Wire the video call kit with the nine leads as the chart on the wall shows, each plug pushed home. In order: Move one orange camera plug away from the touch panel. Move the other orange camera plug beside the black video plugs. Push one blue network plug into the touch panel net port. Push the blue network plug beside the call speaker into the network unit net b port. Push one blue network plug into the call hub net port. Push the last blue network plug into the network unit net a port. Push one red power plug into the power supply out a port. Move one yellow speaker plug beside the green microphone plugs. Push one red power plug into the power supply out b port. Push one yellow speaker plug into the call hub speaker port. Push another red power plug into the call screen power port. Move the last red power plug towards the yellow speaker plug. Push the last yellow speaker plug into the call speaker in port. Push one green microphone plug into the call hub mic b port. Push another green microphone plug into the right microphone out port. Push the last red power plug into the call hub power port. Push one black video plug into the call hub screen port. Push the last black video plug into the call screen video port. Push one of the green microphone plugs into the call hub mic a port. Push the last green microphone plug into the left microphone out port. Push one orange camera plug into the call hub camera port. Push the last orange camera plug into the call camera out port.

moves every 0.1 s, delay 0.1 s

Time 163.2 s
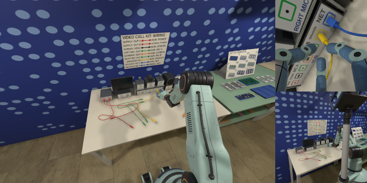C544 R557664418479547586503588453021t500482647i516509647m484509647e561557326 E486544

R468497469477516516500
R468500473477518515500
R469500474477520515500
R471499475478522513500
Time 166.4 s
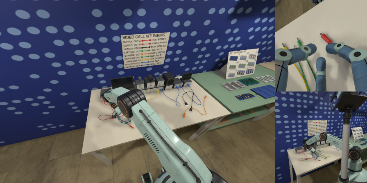C544 R483667340559569459443572540020t500482647i516509647m484509647e495574313 E486544

R504518494
R502517498500499500500
R501514499
R500510500
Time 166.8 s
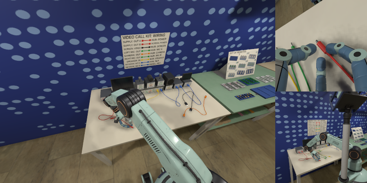C544 R486674337560569460443572539020t500482647i516509647m484509647e494576313 E486544

hold
Ri500503501
Ri500505501m500504501
Rm500505501
Rt500508500i491498500m509498500
Ri484494491m516494491
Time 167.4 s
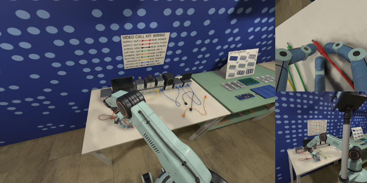C544 R485676337560569460443572539017t500482647i515506646m485506646e494577314 E486544

Ri486495492m514495492
Ri493498495m508498495
Ri493500497
Rt500503499
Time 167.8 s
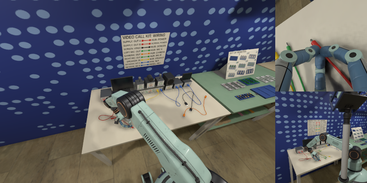C544 R486677337560569460443572539002t500489647i508502643m493502643e494577314 E486544

Rt500504499
hold
hold
hold
R500495500t500500499
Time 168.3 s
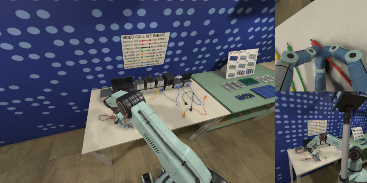C544 R486677337560569460443572539001t500490647i508503643m493503643e494577314 E486544

R500488500
R500478500t500499499
R500474499
R500483499
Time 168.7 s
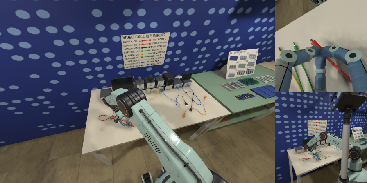C544 R486670337560570460442572539002t500490646i508503643m492503643e495573313 E486544

R500494500
hold
hold
hold
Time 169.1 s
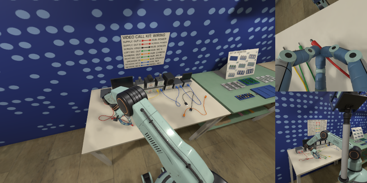C544 R486667337560569460442572539002t500489646i508503643m492503643e496570312 E486544

R498488504504492501500
R495476510508483503500
R491476515511475504500
R488484519511470503500
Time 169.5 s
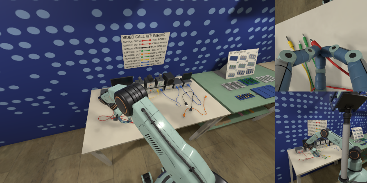C544 R484660340563574476434567534002t500489646i507503643m492503643e495563309 E486544

R487490521510468502500
R487495521509467501500
R488497520507466500500
R488499519505466499500
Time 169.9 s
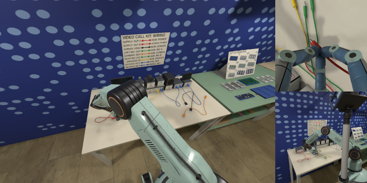C544 R479657350562576518422562507002t500489646i507503643m492503643e493554300 E486544

R488500519504465498500
R489501519502465497500
R490503519501465497500
R491503521500465497500
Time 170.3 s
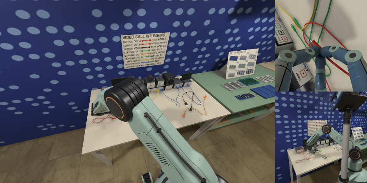C544 R474657360547573550430565470002t500489646i507503643m493503643e494548296 E486544

R492504523499465496500
R493505524498465496500
R494507525497465495500
R495508528497466494500
